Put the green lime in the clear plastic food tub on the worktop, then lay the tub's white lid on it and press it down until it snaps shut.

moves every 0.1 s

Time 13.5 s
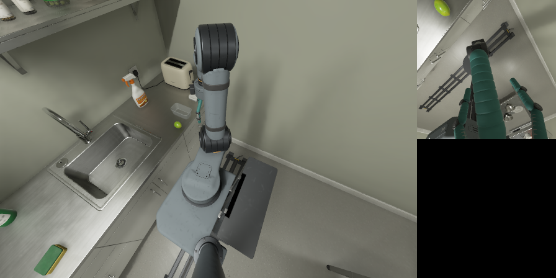C557 R498649381500600500547500588128e505543333

hold
R497502502
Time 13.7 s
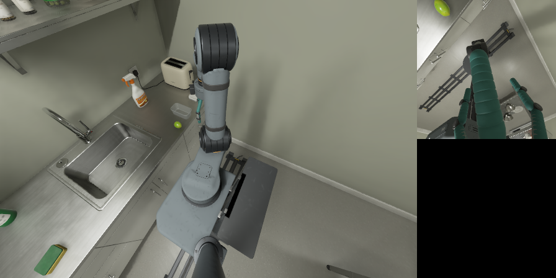C557 R498649381500600500547500588128e505543333

R491505505
R482511509
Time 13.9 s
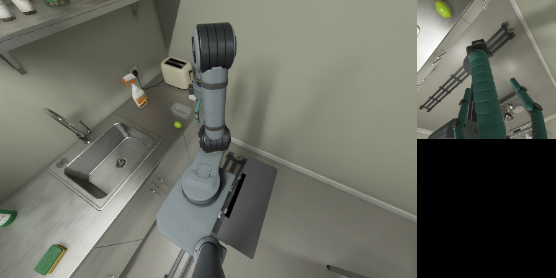C557 R495650383500600500547500588128e504544334

R473516514
R466520517
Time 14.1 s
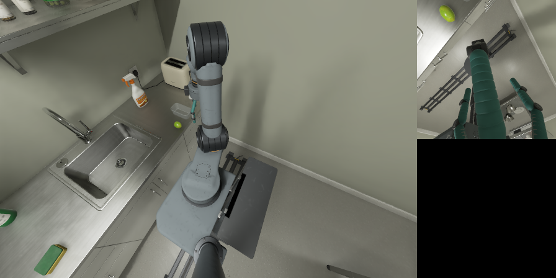C557 R491653385500600499547501588128e500545339

R462522520
R460524521
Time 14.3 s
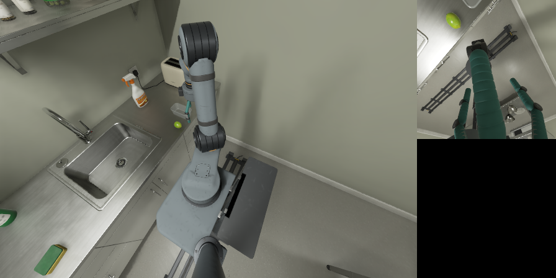C557 R481659391500600499547501588128e495547346

R459524522501501501500
R459524522
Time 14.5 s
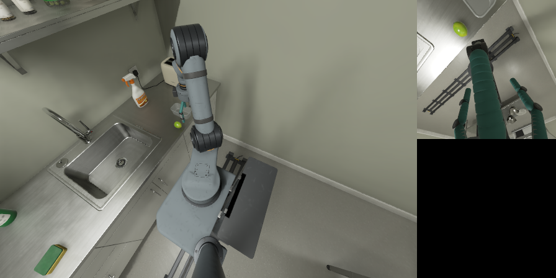C557 R474663394500600499548501588128e488551353

R459524522
R460525521
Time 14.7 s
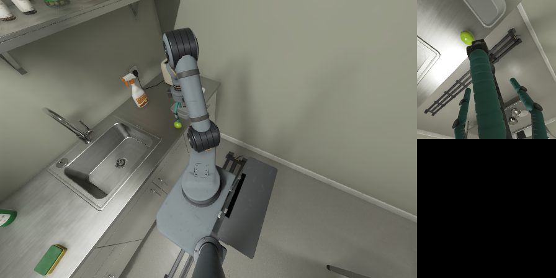C557 R463670400500600499548501588128e481555359

R461527521
R464530520502501500500
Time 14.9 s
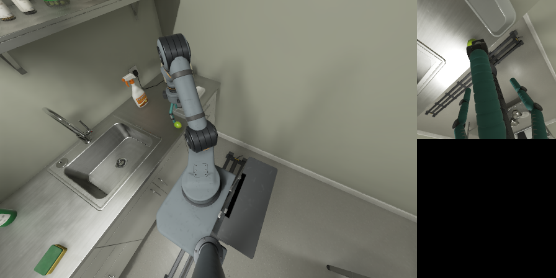C557 R455676404500600499548501588128e474560365

R466534519
R472537515
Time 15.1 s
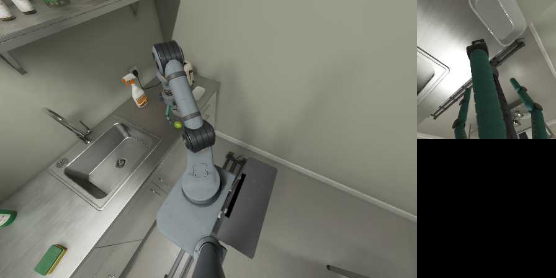C557 R448684408501600499549500587128e467567370

R481537511
R489531507
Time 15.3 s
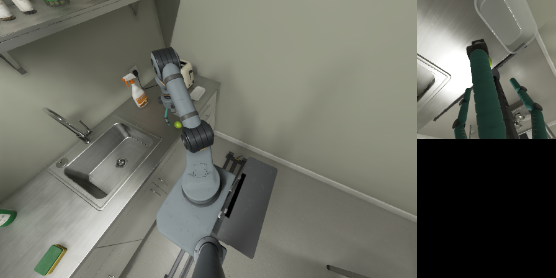C557 R444692409501600499549500587128e463574374

R495522504
R499512502
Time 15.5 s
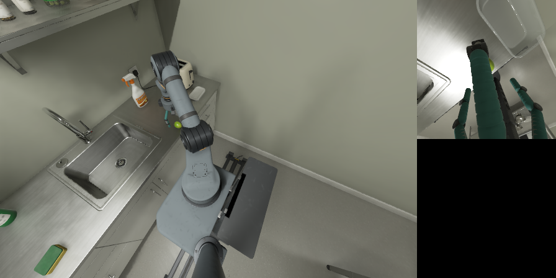C557 R443696410501600500549500587128e461578376

R500504500
R500501500
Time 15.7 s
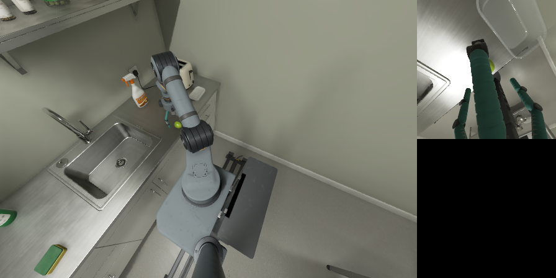C557 R443697410500600500549500587128e461578376

hold
hold
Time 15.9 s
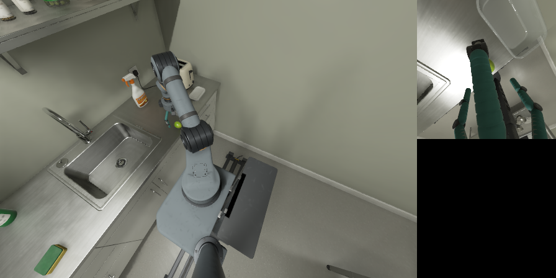C557 R443697410500600500549500587128e461578376

R501501500500500500460
R501505500500500500460
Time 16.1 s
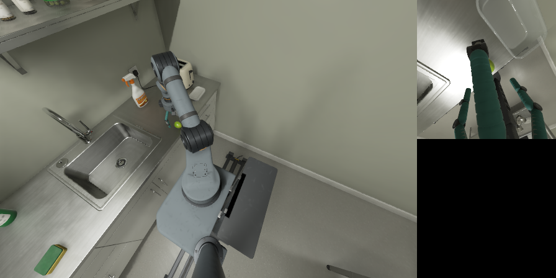C557 R443697410500600500549500587125e461578376

R502511499500500500460
R502517499500500500460
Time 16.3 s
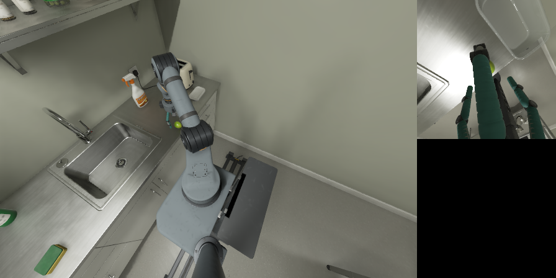C557 R444699410500600500549500587114e460580377

R502521499500500500460
R501520500500500501460
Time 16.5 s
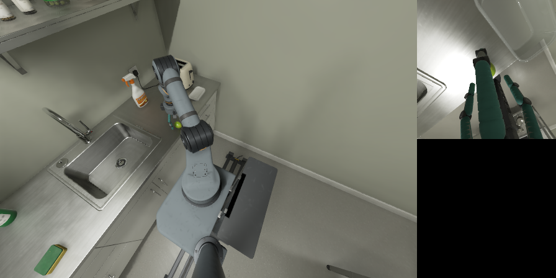C557 R444705410500600500549500587092e460583378

R500517500500500501460
R500511500500500500460
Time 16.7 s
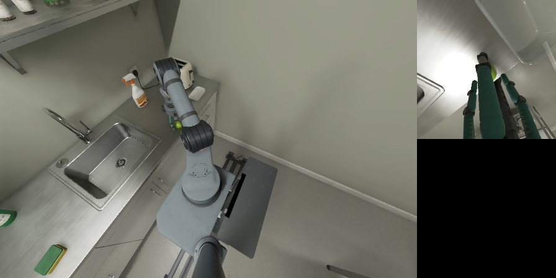C557 R444708410500600500549500587079e460586379

R500505500500500500463
hold
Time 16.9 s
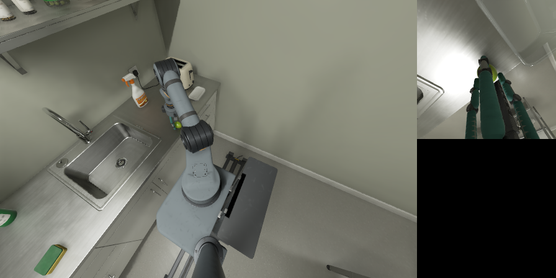C557 R444709410500600500549500587060e459587380

R500500500
R500500500
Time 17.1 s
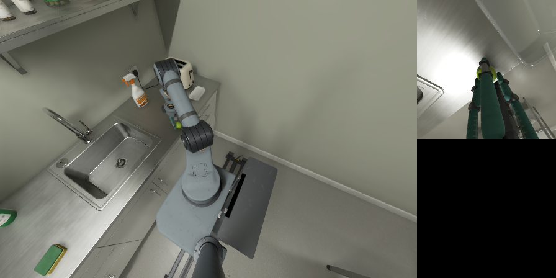C557 R444709410500600500549500587050e459587380

hold
hold
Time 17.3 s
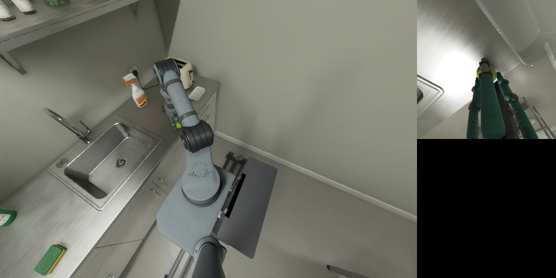C557 R444709410500600500549500587049e459587380

hold
R500496500501500500490
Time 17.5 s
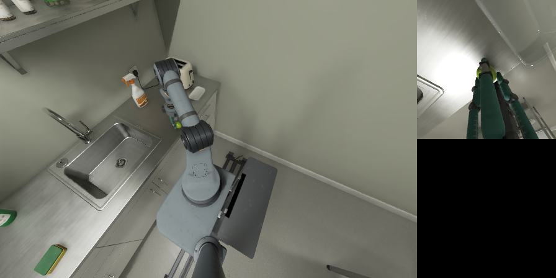C557 R444709410500600500549500587049e459587380

R500491500
R500483500
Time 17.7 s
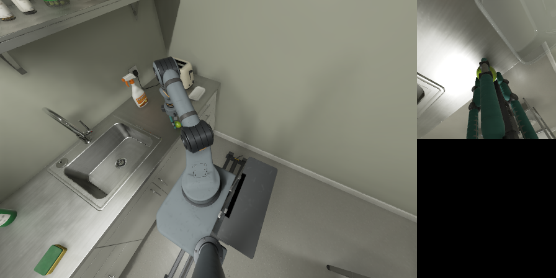C557 R444707410500600501549500587048e460585379

R500475500
R501465503
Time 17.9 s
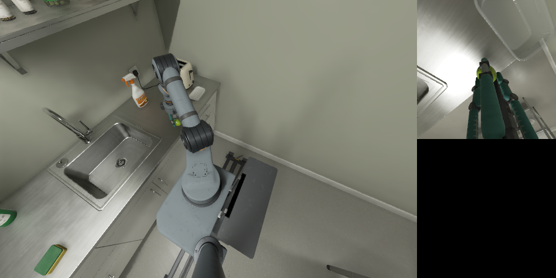C557 R444700410500600501549499587048e460581377

R503460509
R506464521
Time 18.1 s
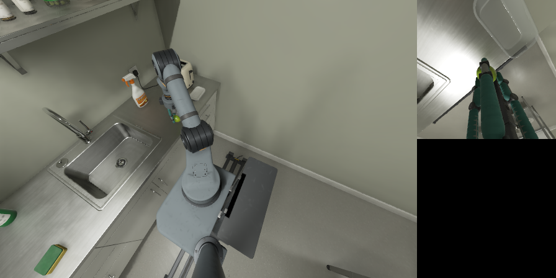C557 R445691413500600501549499587048e463576375

R509474534499499500500
R510488544
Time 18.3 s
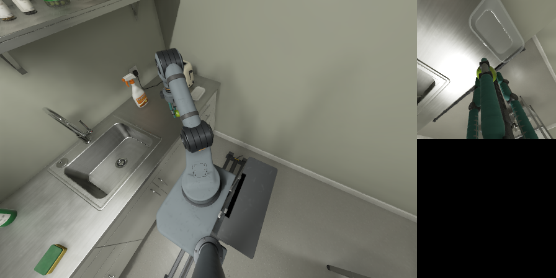C557 R447686421499600500548500588048e465576377

R511499547
R511504544
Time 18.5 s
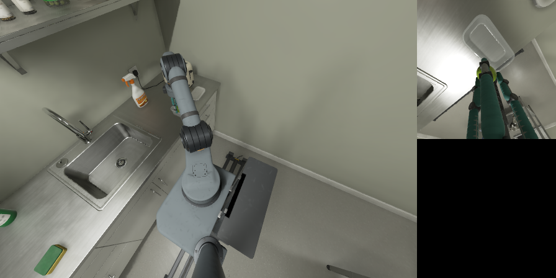C557 R449687431500600499548501588048e467583381

R509504538
R506502527
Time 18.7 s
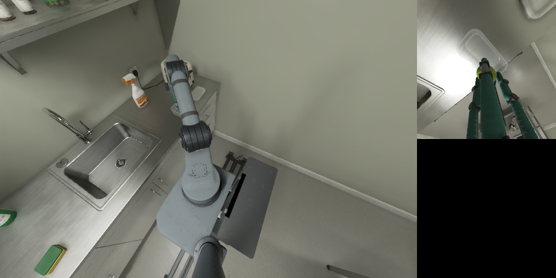C557 R451687438499600499548501588048e467591385

R504501518
R502501509
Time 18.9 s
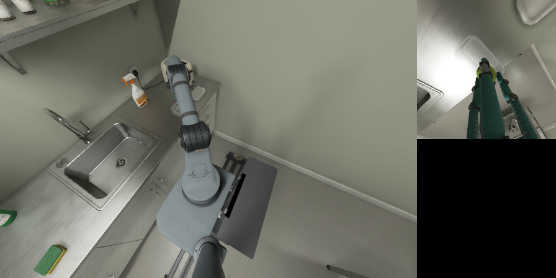C557 R452687441499600500548501588048e468595387

R501501503
R500500501
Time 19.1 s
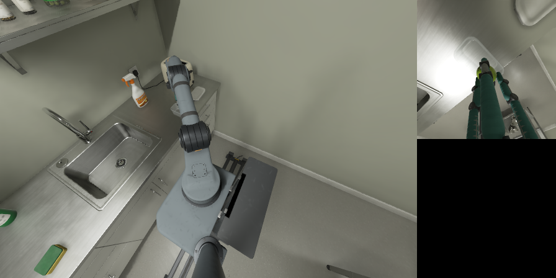C557 R452688442499600500548500588048e468596387

hold
hold
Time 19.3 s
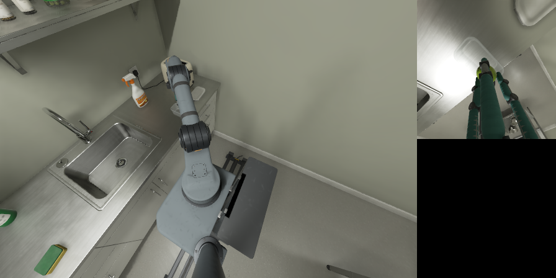C557 R452688442499600500548500588048e468596387

R499507500500499500500
R499516499
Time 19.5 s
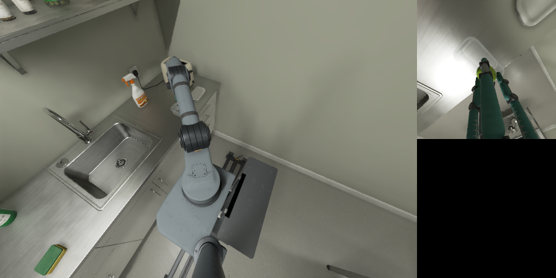C557 R452690442500600500547500588048e468597388

R499527499
R499533500500500499500
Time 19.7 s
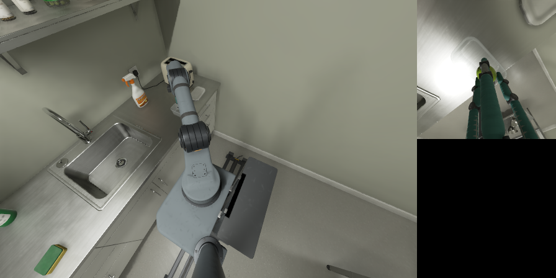C557 R452696441500600499547501588048e467600388

R500532501
R500526501
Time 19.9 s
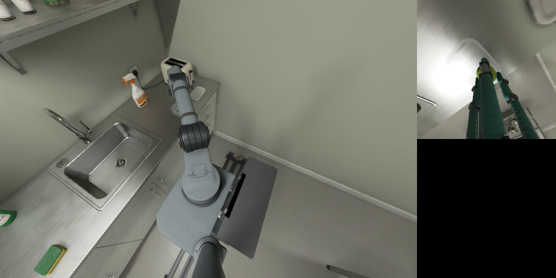C557 R452703441501600499547500588048e467606389

R501519501
R500513500
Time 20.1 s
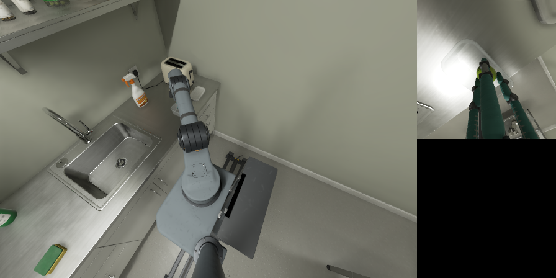C557 R452706441501600499547500588048e466610389

R500507500
hold
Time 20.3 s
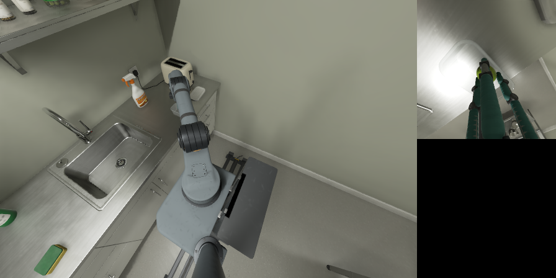C557 R452708441500600500547500588048e466611389

hold
hold
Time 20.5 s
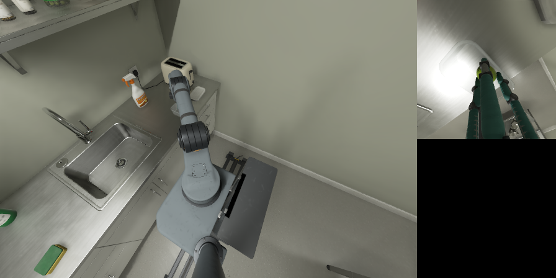C557 R452708441500600500547500588048e466611389

R500499500500500501515
R499499500500500501509
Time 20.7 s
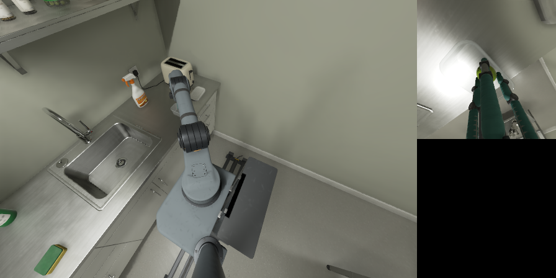C557 R452708442500600500547500588051e467611389

hold
hold
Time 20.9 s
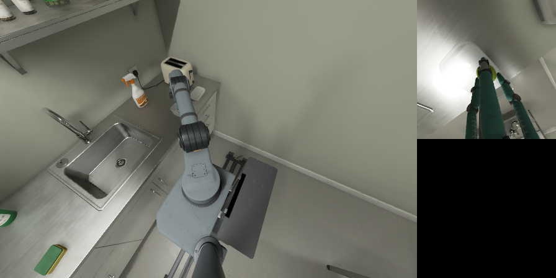C557 R452708441499600500547500588060e467611389

R500496500
R500490500500500499500
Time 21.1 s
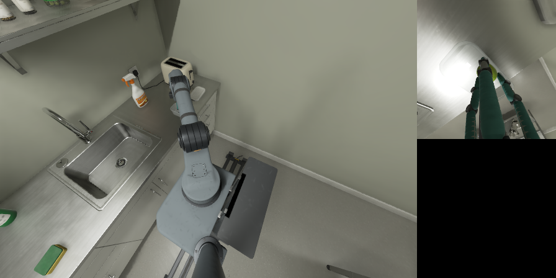C557 R452707441500600500547500588061e467610389

R501481500
R500474500500500500492
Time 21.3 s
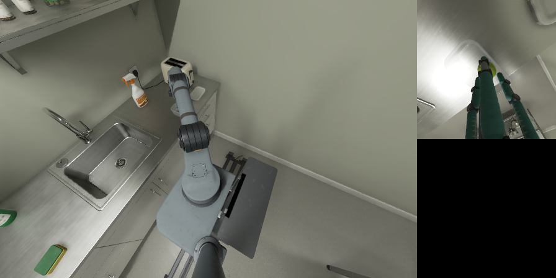C557 R452702441500600500547500588055e467607389

R500471500
R500472499500500500503
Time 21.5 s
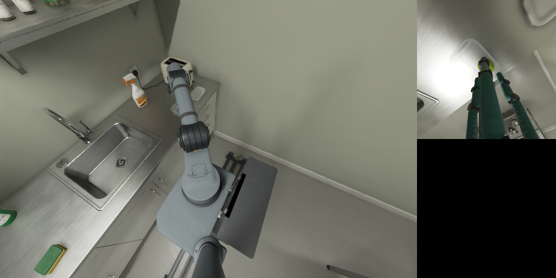C557 R452695442500600500547500588054e467602389

R500478499
R500485500
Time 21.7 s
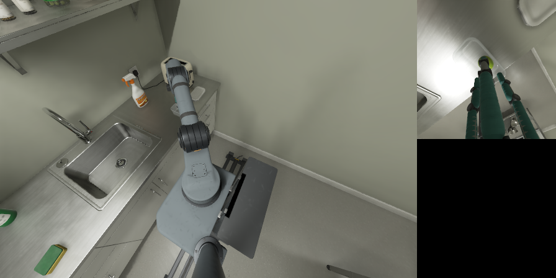C557 R451691441500600500547500588057e467598388

R501493500
hold
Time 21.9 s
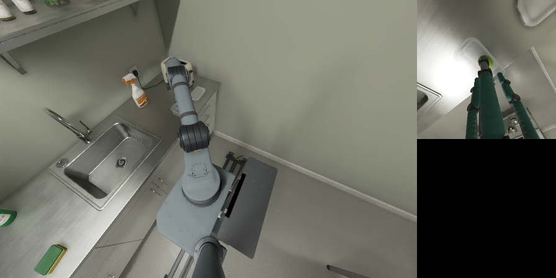C557 R452690442500600500547500588057e467597388

hold
R500500500
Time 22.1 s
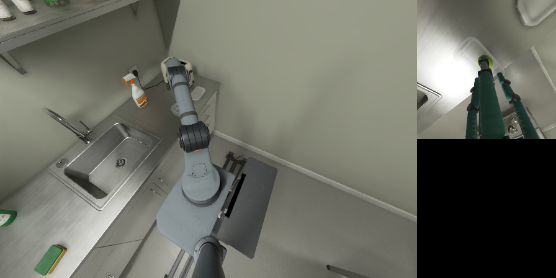C557 R452690441500600500547500588057e467597388

hold
B500494500
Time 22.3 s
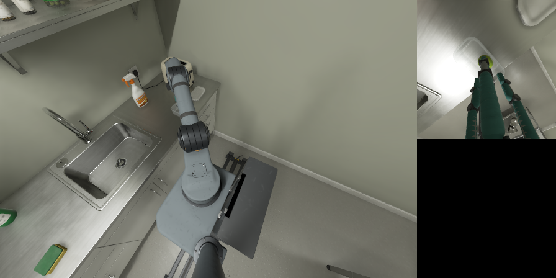C557 R452690442500600500547500588057e467598388

B500482500
B500469500
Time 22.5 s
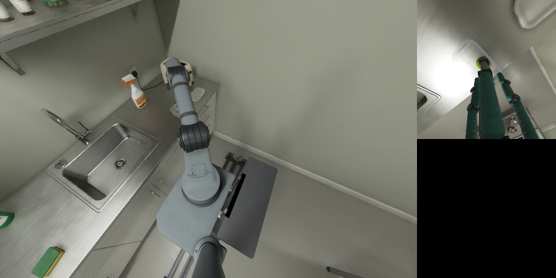C557 R452689442500600501547499588057e468597389

R502502504499500500500 B500459500
B500450500
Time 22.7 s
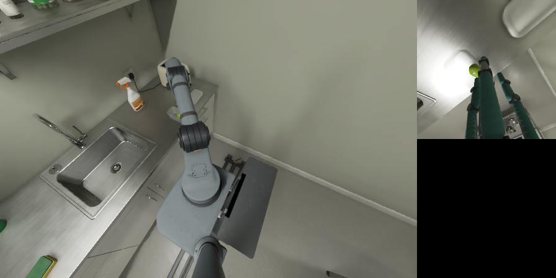C557 R452690442500600500547500588057e466598385

B500442501
B500437501
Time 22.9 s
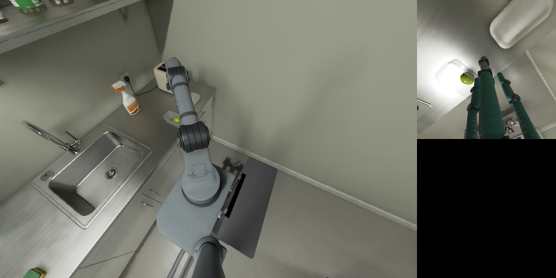C557 R452690442500600500547500588057e466598385

B500436500
B500437500
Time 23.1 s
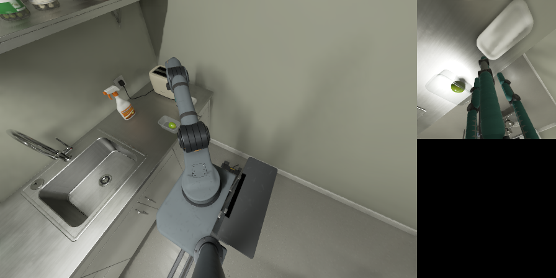C557 R452690441500600500547500588057e465598384

R500500499 B500440501
B500446501
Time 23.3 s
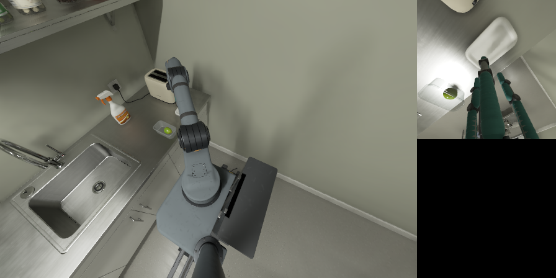C557 R452690441500600500547500588057e465598385

B500453500
B500463500
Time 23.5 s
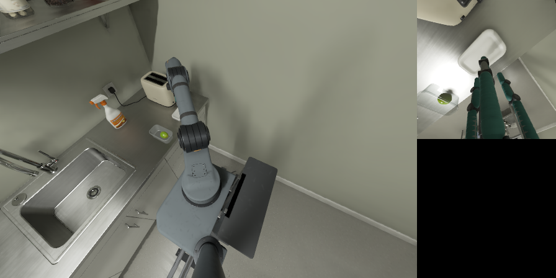C557 R452690441500600499547500588057e466598385

B500474500
B500486500
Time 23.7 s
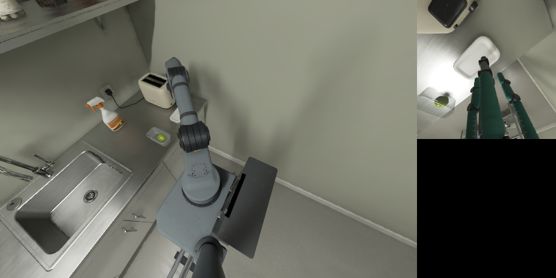C557 R452690441500600499547501588057e466598386

hold
hold
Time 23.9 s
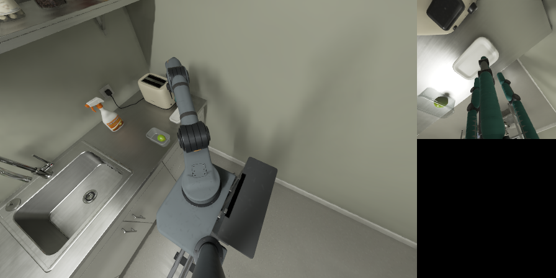C557 R452690441500600499547501588057e467598387

hold
hold
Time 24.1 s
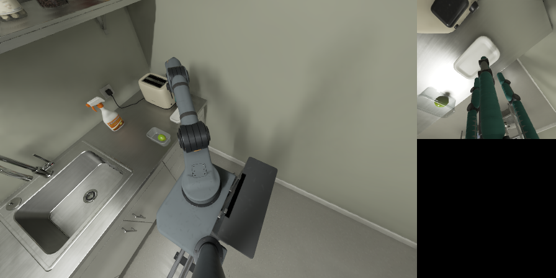C557 R452690442500600500547500588057e467598388

hold
hold
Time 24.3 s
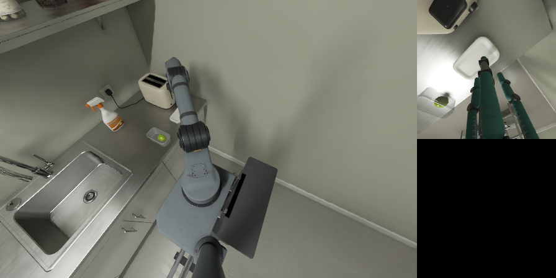C557 R452690441500600500547500588057e467598387

hold
hold
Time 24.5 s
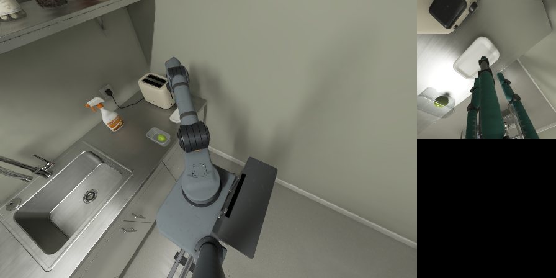C557 R452690441500600500547500588057e467598388

R496501497500500500540
R491503493500499500540
